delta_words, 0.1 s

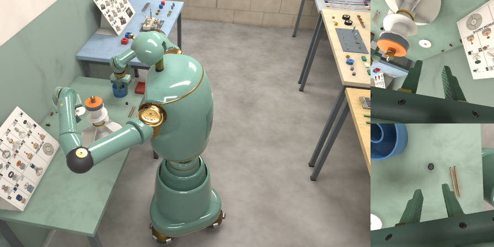R -375 1160 1508, 0 100 -1, 97 0 -23, 35. L -522 918 1073, -27 77 58, -91 0 -42, 36. Base. Camera 1992, 0 69 73, 100 0 0

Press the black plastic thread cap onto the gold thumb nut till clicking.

R right 4 down 24 away 13 ccw 8 B500500500
